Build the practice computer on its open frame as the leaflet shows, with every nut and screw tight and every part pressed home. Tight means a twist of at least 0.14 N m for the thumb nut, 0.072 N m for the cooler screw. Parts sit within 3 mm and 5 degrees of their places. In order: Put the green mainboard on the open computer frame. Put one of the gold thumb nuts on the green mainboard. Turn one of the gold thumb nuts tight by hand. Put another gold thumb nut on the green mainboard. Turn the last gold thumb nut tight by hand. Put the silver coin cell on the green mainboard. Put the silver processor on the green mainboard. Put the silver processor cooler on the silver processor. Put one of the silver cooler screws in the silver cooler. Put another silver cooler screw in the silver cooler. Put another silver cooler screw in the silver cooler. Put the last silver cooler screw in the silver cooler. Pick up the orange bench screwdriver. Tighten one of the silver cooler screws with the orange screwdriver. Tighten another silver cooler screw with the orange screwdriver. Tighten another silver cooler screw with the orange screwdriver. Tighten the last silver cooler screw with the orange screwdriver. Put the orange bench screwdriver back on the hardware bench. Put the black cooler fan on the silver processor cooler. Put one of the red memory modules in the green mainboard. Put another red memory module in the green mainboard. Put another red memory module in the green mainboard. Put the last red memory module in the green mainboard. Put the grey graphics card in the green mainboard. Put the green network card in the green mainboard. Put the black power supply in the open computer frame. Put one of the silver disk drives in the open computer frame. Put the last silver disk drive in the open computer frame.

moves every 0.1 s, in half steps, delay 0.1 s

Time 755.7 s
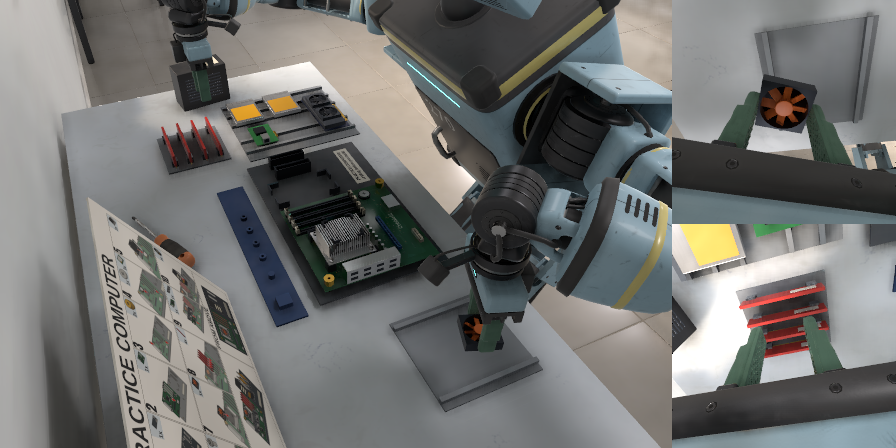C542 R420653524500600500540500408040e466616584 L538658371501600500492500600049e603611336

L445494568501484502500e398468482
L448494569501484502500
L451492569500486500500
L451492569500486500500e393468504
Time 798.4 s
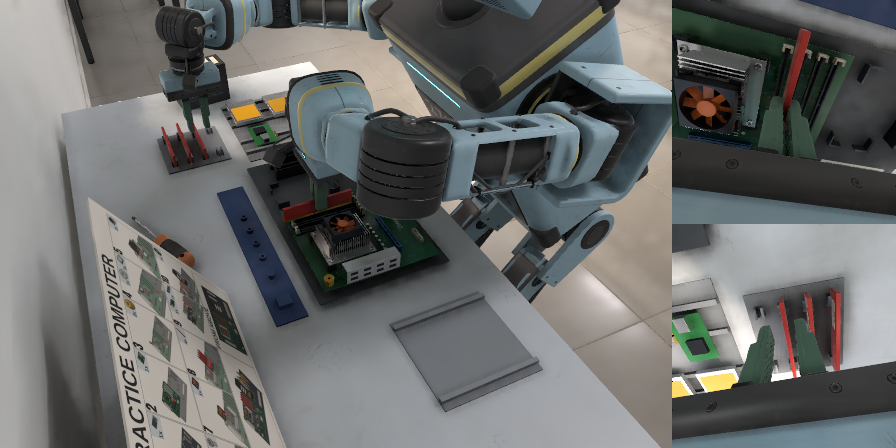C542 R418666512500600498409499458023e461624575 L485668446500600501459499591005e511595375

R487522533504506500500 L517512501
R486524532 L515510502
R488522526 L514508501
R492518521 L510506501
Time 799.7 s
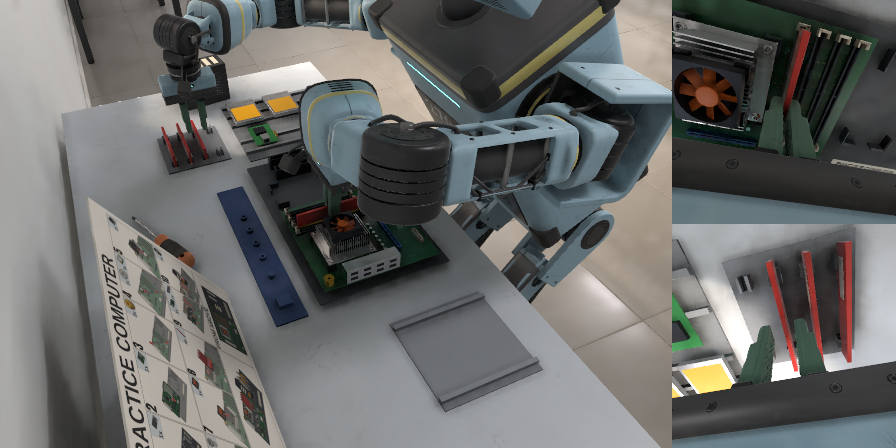C542 R414673521500600500408500460023e463626579 L490671446500600500459500591005e511596374

L500502500499500498500
L500504500499502498500
L500506500
L500508500
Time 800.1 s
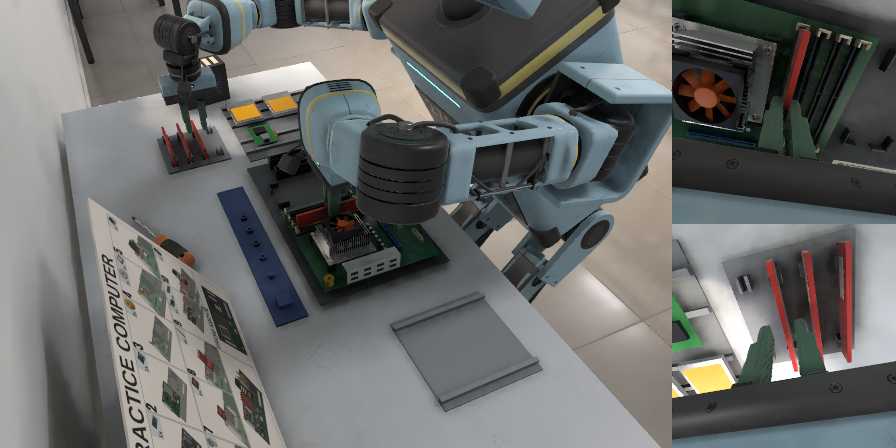C542 R414673521500600500408500460023e463626579 L490672446501600500460500592005e511597375

hold
L503504501
hold
L500500500
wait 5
L503500501
hold
L504502502
hold
hold
L504504502
hold
L505506501
hold
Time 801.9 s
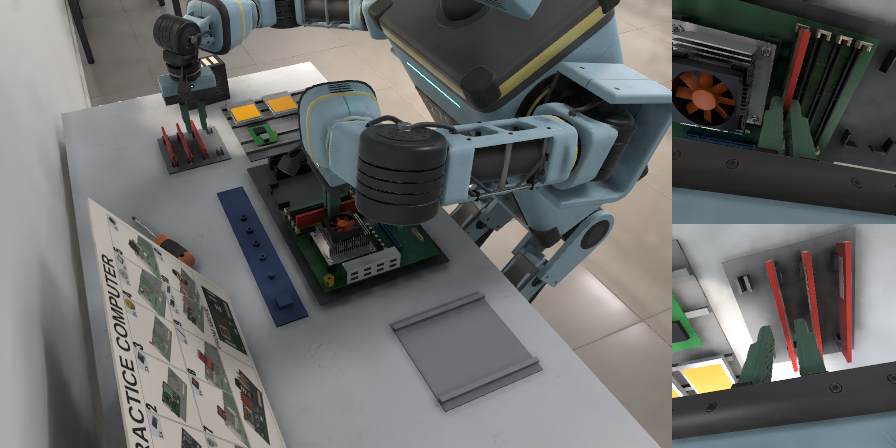C542 R414673521500600500408500460023e463626579 L490672446500600500460500592005e511597375

L505506501
hold
L504508502
L503500501500500500500
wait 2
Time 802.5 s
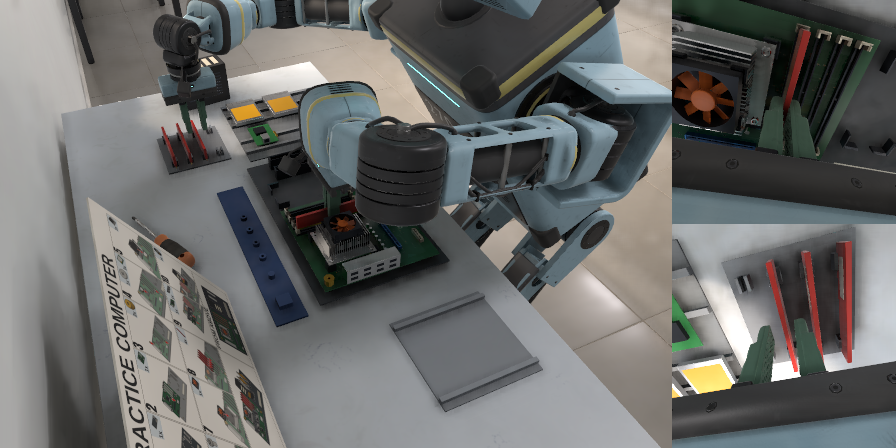C542 R414673521500600500408500460023e463626579 L490672446500600500460500592005e511597375

hold
hold
hold
L505498501
hold
hold
L505498501501500497500
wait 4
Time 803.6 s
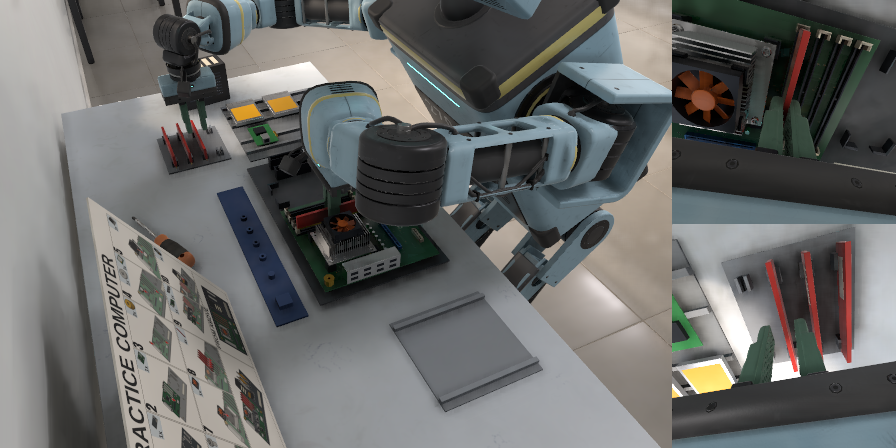C542 R414673521500600500408500460023e463626579 L490672446499600500460500592005e511597375

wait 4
L504500502
hold
L503502501
hold
L503504501
L503506501
hold
L503508501
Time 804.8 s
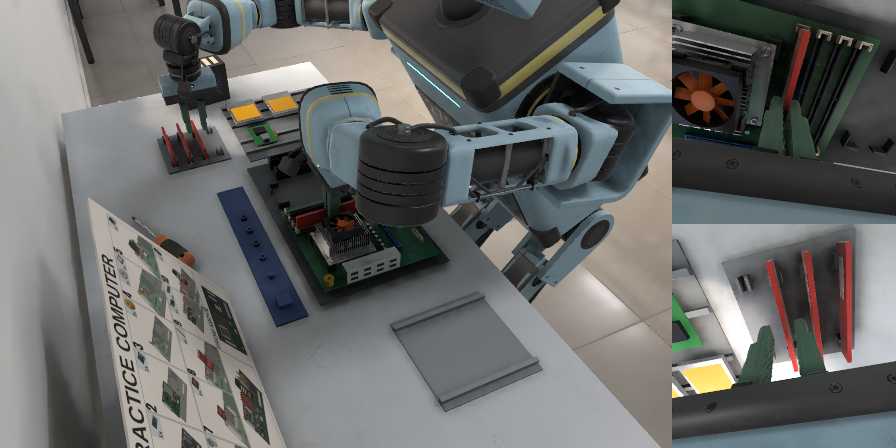C542 R414673521500600500408500460023e463626579 L490672446500600500460500592005e511597375

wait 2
L503506501
hold
L504508502
L503508501
L503510501
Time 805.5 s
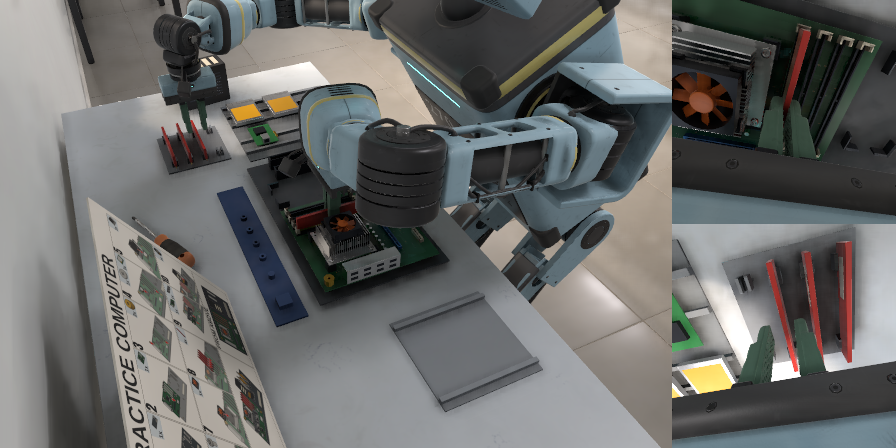C542 R414673521500600500408500460023e463626579 L490673446500600500460500592005e511598375

hold
L503510501
hold
L501512502
hold
L500500500500500500500
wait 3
